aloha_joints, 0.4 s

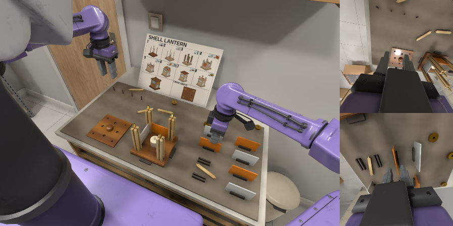R joints 120 42 62 107 -43 -93 -4, 479 -155 97, 0 0 -100, 100 -1 0, 24. L joints 140 53 49 89 -25 -114 63, 520 342 217, 0 0 -100, 0 -100 0, 40. Torso joints 724. Base. Camera 39 -136 626, 65 26 -71, 40 -92 3
[2.451, 0.921, 0.848, 1.549, -0.433, -1.983, 1.103, 0.43, 2.100, 0.724, 1.086, 1.864, -0.743, -1.620, -0.068, 0.26, 0.724, 0.000, 0.000, 0.000]

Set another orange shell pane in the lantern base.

[2.450, 0.921, 0.848, 1.548, -0.433, -1.983, 1.103, 0.43, 2.086, 0.722, 1.079, 1.866, -0.765, -1.602, -0.070, 0.26, 0.724, 0.000, 0.000, 0.000]
